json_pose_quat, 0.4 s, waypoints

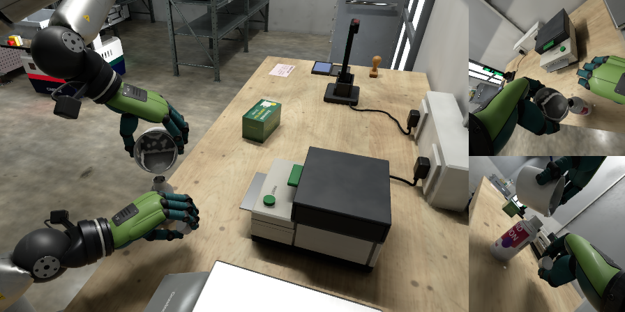R 574 134 53, 51 47 -72, 30 69 66, 22, tips 16 28 124, 22 65 125, 4 65 125, -12 60 121, -27 62 109. L 489 207 153, -8 14 -99, -87 -50 0, 70, tips 15 -8 125, 21 -92 126, 4 -92 126, -12 -90 122, -27 -93 108. Camera 804 -209 502, -28 75 -59, 94 34 -1
{"right": {"position": [0.574, 0.134, 0.053], "rotation": [0.203, 0.237, 0.897, 0.314], "gripper": 0.022, "thumb": [0.016, 0.028, 0.124], "index": [0.022, 0.065, 0.125], "middle": [0.004, 0.065, 0.125], "ring": [-0.012, 0.060, 0.121], "little": [-0.027, 0.062, 0.109]}, "left": {"position": [0.489, 0.207, 0.153], "rotation": [0.041, -0.862, 0.500, 0.067], "gripper": 0.070, "thumb": [0.015, -0.008, 0.125], "index": [0.021, -0.092, 0.126], "middle": [0.004, -0.092, 0.126], "ring": [-0.012, -0.090, 0.122], "little": [-0.027, -0.093, 0.108]}}

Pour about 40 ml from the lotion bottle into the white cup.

{"right": {"gripper": 0.007, "thumb": [0.019, 0.056, 0.113], "index": [0.020, 0.044, 0.117], "middle": [0.005, 0.057, 0.122], "ring": [-0.013, 0.060, 0.121]}, "left": {"position": [0.481, 0.221, 0.152], "rotation": [-0.062, -0.858, 0.498, -0.107], "gripper": 0.055, "thumb": [0.017, -0.048, 0.117], "index": [0.020, -0.063, 0.124], "middle": [0.004, -0.083, 0.126], "ring": [-0.012, -0.087, 0.122]}}
